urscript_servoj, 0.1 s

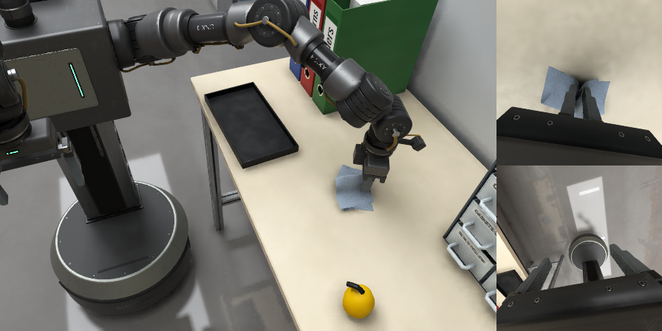R joints 149 -11 -135 78 -38 67 -172, 506 14 250, 0 0 -100, 0 -100 0, 110. L joints -56 138 5 56 -47 52 -14, 541 662 29, -1 0 -100, 87 -50 0, 14. Torso joints 590. Camera 1011 196 769, -62 22 -75, 34 94 0
servoj([2.6057, -0.2003, -2.3640, 1.3656, -0.6658, 1.1775, -3.0000]) # right
rq_move(0) # right
servoj([-0.9814, 2.4111, 0.0896, 0.9706, -0.8170, 0.9161, -0.2485]) # left
rq_move(223) # left
set_torso([0.590])

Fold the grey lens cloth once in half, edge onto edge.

servoj([2.6068, -0.1971, -2.3630, 1.3695, -0.6658, 1.1753, -2.9999]) # right
servoj([-0.9302, 2.4376, 0.0491, 0.9647, -0.8431, 0.9630, -0.2682]) # left
rq_move(147) # left
